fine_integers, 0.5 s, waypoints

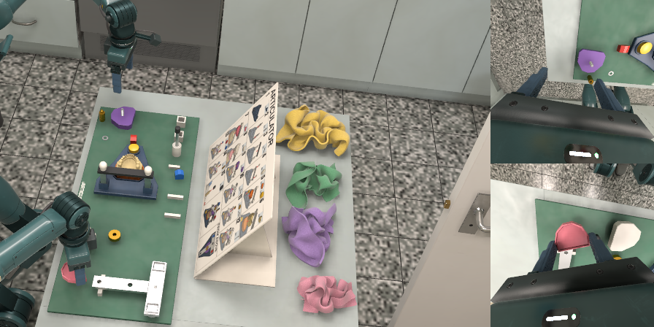R 387 -278 67, 0 0 -100, -38 92 0, 61. L 395 297 122, 0 0 -100, -14 -99 0, 90. Base. Camera 672 -1226 1543, 4 66 -75, 99 6 10
38748,-27847,6727,-6091,30788,23,6063,39523,29747,12218,31341,-2142,2,8950,0,0,0

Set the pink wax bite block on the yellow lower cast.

40612,-18437,11002,3234,31302,37,5069,39529,29753,12206,31344,-2143,1,8950,-12,-25,3
